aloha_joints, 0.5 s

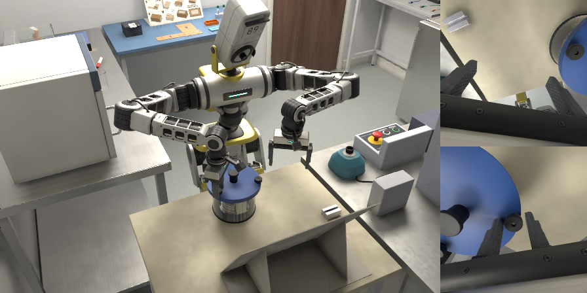R joints 116 46 -112 107 -74 82 4, 427 -196 148, 0 0 -100, 79 -62 0, 36. L joints 105 24 -91 95 104 -94 -139, 430 58 188, 0 0 -100, -50 -86 0, 110. Torso joints 406. Base. Camera 1375 -502 1061, -76 26 -59, 34 94 -3
[1.830, 0.414, -1.584, 1.657, 1.815, -1.640, -2.419, 1.00, 2.022, 0.801, -1.955, 1.862, -1.291, 1.438, 0.074, 0.33, 0.406, 0.000, 0.000, 0.000]

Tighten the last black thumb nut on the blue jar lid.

[1.827, 0.414, -1.587, 1.660, 1.812, -1.636, -2.418, 1.00, 1.949, 0.822, -1.872, 1.866, -1.335, 1.479, -1.107, 0.33, 0.409, 0.000, 0.000, 0.000]
